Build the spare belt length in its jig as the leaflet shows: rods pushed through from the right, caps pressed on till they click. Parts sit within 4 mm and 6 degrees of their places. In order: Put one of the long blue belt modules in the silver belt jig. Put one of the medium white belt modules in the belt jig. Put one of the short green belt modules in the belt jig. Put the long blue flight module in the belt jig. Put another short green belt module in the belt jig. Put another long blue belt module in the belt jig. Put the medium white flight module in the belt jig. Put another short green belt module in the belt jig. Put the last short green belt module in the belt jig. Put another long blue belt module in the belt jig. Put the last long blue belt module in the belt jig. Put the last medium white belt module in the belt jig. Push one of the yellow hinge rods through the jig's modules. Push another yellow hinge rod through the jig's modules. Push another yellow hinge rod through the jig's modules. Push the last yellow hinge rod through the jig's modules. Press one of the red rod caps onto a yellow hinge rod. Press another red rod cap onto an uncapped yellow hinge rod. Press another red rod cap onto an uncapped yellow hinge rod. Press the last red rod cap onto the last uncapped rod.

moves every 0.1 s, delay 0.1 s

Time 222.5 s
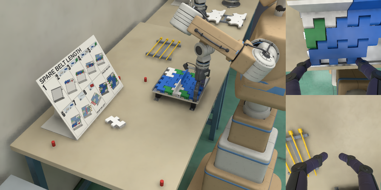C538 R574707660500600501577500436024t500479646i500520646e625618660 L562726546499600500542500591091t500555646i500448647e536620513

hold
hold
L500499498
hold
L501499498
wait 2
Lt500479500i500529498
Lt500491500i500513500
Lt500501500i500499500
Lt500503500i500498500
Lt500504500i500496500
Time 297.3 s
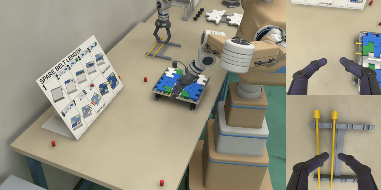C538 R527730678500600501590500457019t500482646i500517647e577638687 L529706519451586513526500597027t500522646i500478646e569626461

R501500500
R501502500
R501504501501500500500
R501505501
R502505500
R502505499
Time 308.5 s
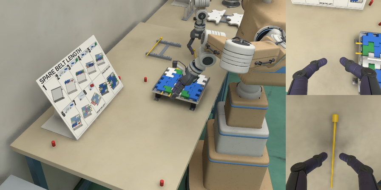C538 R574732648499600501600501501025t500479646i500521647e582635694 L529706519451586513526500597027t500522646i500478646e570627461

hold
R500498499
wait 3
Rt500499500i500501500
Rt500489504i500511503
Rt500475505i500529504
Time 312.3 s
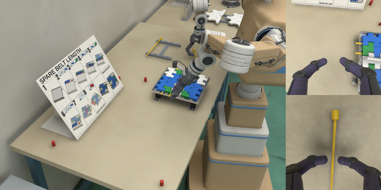C538 R574738648499600501600501501019t500481630i500516631e580640692 L529706519451586513526500597027t500522646i500478646e570627461

R501502500t500502500i500499500
R501503500t500501500i500501500
R501503500i500501500
R501504500
R501504500
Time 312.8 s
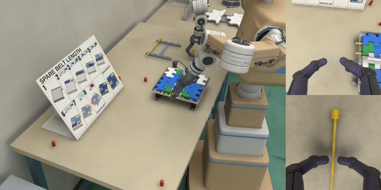C538 R574739648499600501600501501016t500483630i500516630e580641692 L529706519451586513526500597027t500522646i500478646e570627461

R502503500
hold
hold
R501499500
hold
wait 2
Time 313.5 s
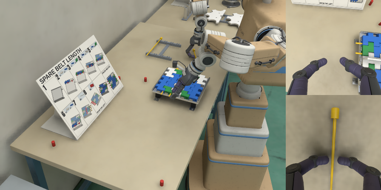C538 R575741648499600501600501501016t500483630i500516630e580643692 L529706519451586513526500597027t500522646i500478646e570627461

hold
R501500500
hold
R501500500
R501500500
hold
R501500501
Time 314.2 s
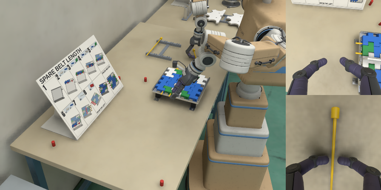C538 R575742648499600501600501501016t500483630i500516630e579643692 L529706519451586513526500597027t500522646i500478646e570627461

R501500501
R501500500
R501500500
hold
hold
hold
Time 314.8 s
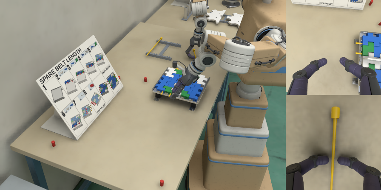C538 R575742648499600501600501501016t500483630i500516630e579644692 L529706519451586513526500597027t500522646i500478646e570627461

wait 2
R501500500
hold
R501500500
R501500500
hold
R501500500
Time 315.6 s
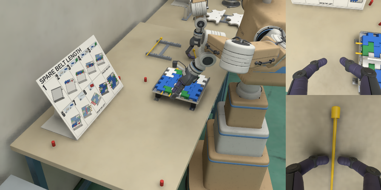C538 R574743648499600501600501501016t500483630i500516630e579644692 L529706519451586513526500597027t500522646i500478646e570627461

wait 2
Rt500504500i500496500
hold
R502500500t500504500i500496500
Rt500503501i500496501
Rt500503501i500496501
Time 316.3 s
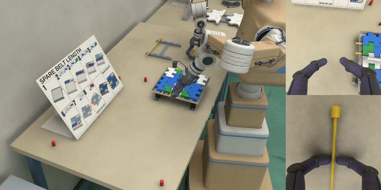C538 R575743648499600501600501501007t500488629i500512630e579644692 L529706519451586513526500597027t500522646i500478646e569627461

Rt500503501i500496501
R501500501t500501500i500498500
Rt500500499i500498499
Rt500501498i500496497
hold
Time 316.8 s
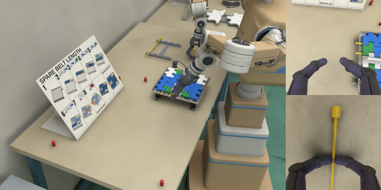C538 R575743648499600501600501501002t500490630i500509630e579644692 L529706519451586513526500597027t500522646i500478646e569627461

R501499500t500503499i500496498
hold
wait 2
R501496500
R501493500
R501491500
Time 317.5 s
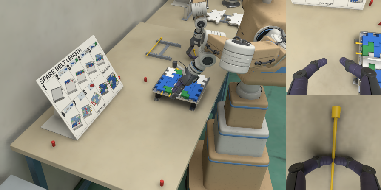C538 R575743648499600501600501501001t500490629i500508630e579644692 L529706519451586513526500597027t500522646i500478646e570627461

R501490500
R500489500
R500489500
R501489500
R501489500
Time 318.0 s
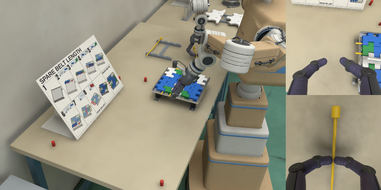C538 R574738648499600501600501501001t500490629i500508630e580640693 L529706519451586513526500597027t500522646i500478646e570627461

R501490501
R501490501
R501490500
R501491500
hold
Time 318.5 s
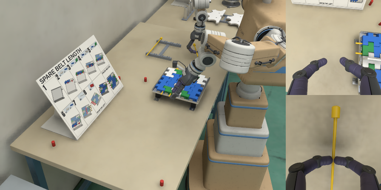C538 R574733648499600501600501501001t500490629i500508630e581637693 L529706519451586513526500597027t500522646i500478646e570627461

hold
hold
R503498496500503500500
R505498492500506500500
R506498489500509500500
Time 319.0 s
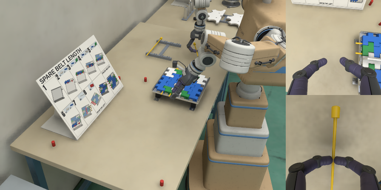C538 R575732647499600501600501499001t500490629i500508630e581636693 L529706519451586513526500597027t500522646i500478646e569627461

R506497487499512500500
R506496485499513500500
R506497485499513500500
R506497484499513500500
R505498485499513500500e491496484
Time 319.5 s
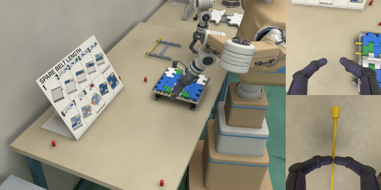C538 R577731641499600500598501479001t500490629i500508630e577636687 L529706519451586513526500597027t500522646i500478646e569627461

R504498485500514500500e490496484
R503497485500513500500e492498485
R500498480499509500500e491500482
R496498477499504500500
R494498478
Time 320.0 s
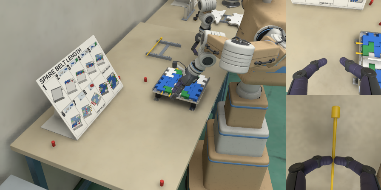C538 R578730632499600500591501458001t500490629i500508630e572634678 L529706519451586513526500597027t500522646i500478646e569626461

R495500483
R497499489
R499499494
R500499498
hold
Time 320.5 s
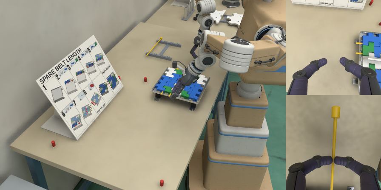C538 R576730624499600500590501457001t500490629i500508630e569634670 L529706519451586513526500597027t500522646i500478646e569626461

R501499500
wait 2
R501498499
R500498497
R499498496501501500500
R499499496
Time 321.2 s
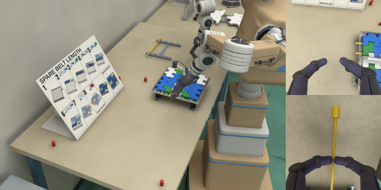C538 R575730623499600499591501458001t500490629i500508630e569634669 L529706519451586513526500597027t500522646i500478646e569626461

R500499496500500500500
R500499498
hold
R501499500
hold
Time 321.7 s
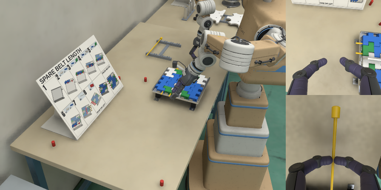C538 R575730621499600500590501457001t500490629i500508630e568634667 L529706519451586513526500597027t500522646i500478646e569626461

hold
hold
R501499500
R501500498
R501499497
R501499497
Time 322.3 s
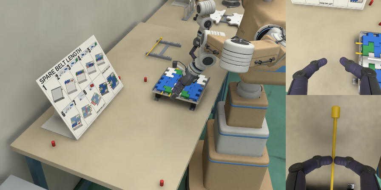C538 R575730620499600500590501457001t500490629i500508630e568635667 L529706519451586513526500597027t500522646i500478646e569626461

R500499497
R500499497
R500499496
R500499496
R500499495
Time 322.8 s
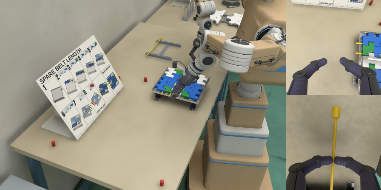C538 R574730618499600500590501457001t500490629i500508630e567635664 L529706519451586513526500597027t500522646i500478646e569626461

R499499495
R498499495
R499499495
R499498495
R499498495
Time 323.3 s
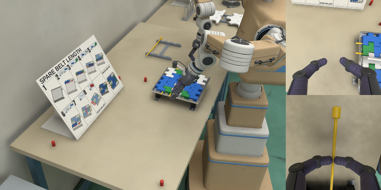C538 R573730615500600500590500457001t500490629i500508630e567635662 L529706519451586513526500597027t500522646i500478646e569626461

R498498495
R499499495
R499499495
R498499495
R498499496
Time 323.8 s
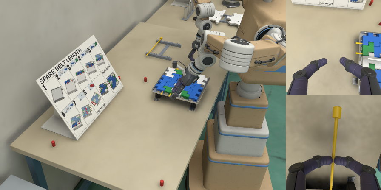C538 R572730612499600500590501457001t500490629i500508630e566635659 L529706519451586513526500597027t500522646i500478646e569626461

R498499496
R498499495
R499499495
R499499495
R498498495
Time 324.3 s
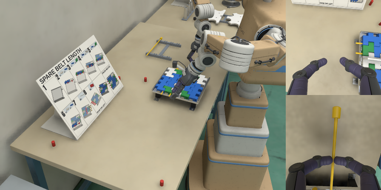C538 R570730610500600500590500457001t500490629i500508630e566635656 L529706519451586513526500597027t500522646i500478646e569626461

R498498495
R498498495
R498499495
R499499496
R499499496
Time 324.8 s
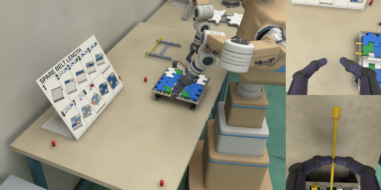C538 R568730606499600500590501457001t500490629i500508630e566635654 L529706519451586513526500597027t500522646i500478646e569626461

R499498495
R499498495
R499498495
R499499495
R499499496
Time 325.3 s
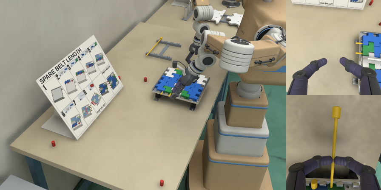C538 R567730604500600500590500457001t500490629i500508630e565636651 L529706519451586513526500597027t500522646i500478646e569626461

R499499496
R499498496
R499499495
R498499495
R498499495
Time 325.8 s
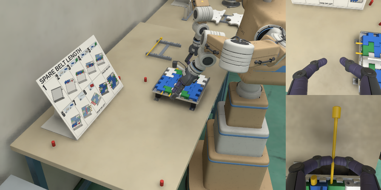C538 R566730601499600500590501457001t500490629i500508630e565636649 L529706519451586513526500597027t500522646i500478646e569626461

R499499495
R499499495
R498499495
R498499495
R499499495
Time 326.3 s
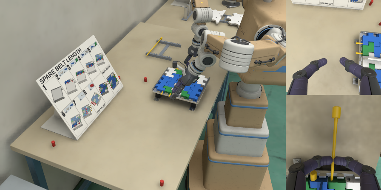C538 R565730598500600500590500457001t500490629i500508630e565636646 L529706519451586513526500597027t500522646i500478646e569626461

R499499495
R499500495
R499500496
R501499501
hold
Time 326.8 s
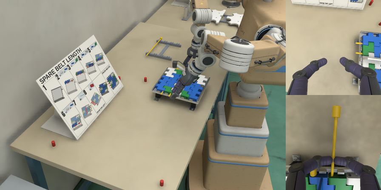C538 R563730595499600500590501457001t500490629i500508629e565636643 L529706519451586513526500597027t500522646i500478646e569626461

hold
hold
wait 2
Rt500503498i500497500
Rt500500502i500500503
Rt500486512i500515514
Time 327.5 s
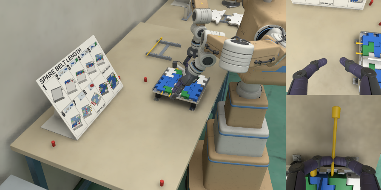C538 R564730595499600500590501457001t500491629i500508630e565636644 L529706519451586513526500597027t500522646i500478646e569626461

Rt500462519i500541519
Rt500444514i500558513
Rt500454505
Rt500474498
Rt500488497i500513497
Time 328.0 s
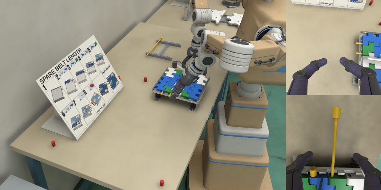C538 R564730596499600500590501457107t500437649i500561650e565636644 L529706519451586513526500597027t500522646i500478646e569626461

hold
hold
Rt500498500
Rt500501500i500499500
R503497504t500513500i500488500
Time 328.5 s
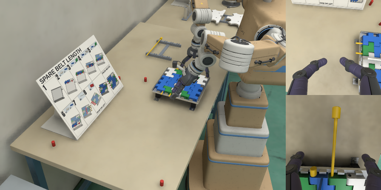C538 R564730595499600500590501457126t500425646i500573647e565636644 L529706519451586513526500597027t500522646i500478646e569626461

R505495510
R509492518t500511499i500490499
R514490527t500507499i500490499
R517491534t500506500i500489500
R519495538t500505500i500488500
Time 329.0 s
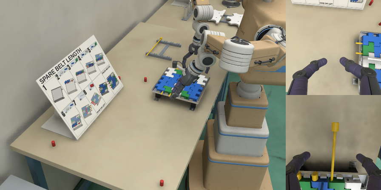C538 R567728602499600500590501457102t500440646i500559647e566634651 L529706519451586513526500597027t500522646i500478646e569626461

R518499538t500506500i500488500
R516501534t500507500i500488500
R512501526t500508500i500488500
R509499517t500508500i500488500
R505499508t500508500i500488500
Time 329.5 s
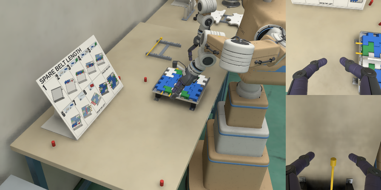C538 R575727619499600499590501457073t500451646i500541647e568634667 L529706519451586513526500597027t500522646i500478646e569626461

Rt500508500i500488500
R501499501t500509500i500489500
Rt500512500i500495500
Rt500512500i500496500
Rt500512500
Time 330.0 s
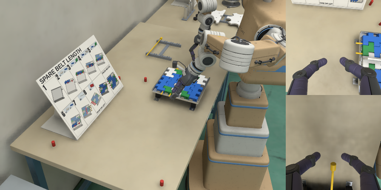C538 R575727621499600500590501457043t500465646i500525647e569634669 L529706519451586513526500597027t500522646i500478646e569626461

Rt500501500i500494499
Rt500499500i500499500
Rt500505500i500495500
Rt500505500i500496500
Rt500505500i500495500
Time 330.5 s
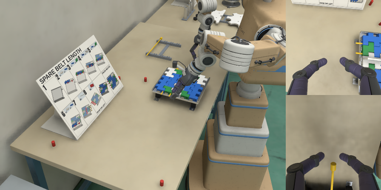C538 R575727621499600500590501457031t500473646i500521646e569634669 L529706519451586513526500597027t500522646i500478646e569626461

Rt500505500i500495500
Ri500495500
Rt500505500i500495500
Rt500505500i500495500
Rt500505500i500495500
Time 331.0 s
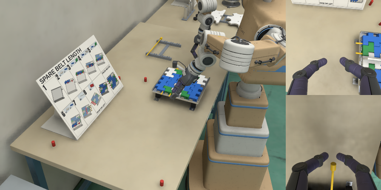C538 R575727621499600500590501457015t500482646i500513646e569634669 L529706519451586513526500597027t500522646i500478646e569626461

Rt500505500i500495500
Rt500505500i500495500
Rt500505500i500495500
Rt500505500
Rt500505500
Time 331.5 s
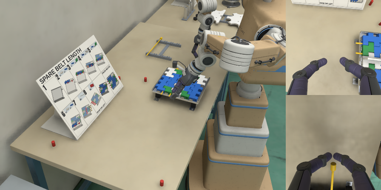C538 R575727621499600500590501457000t500490646i500507647e569634669 L529706519451586513526500597027t500522646i500478646e569626461

Rt500501500
Rt500504498i500492497
Rt500506497i500489495
hold
R501499499i500491496
R501498497
R500497496
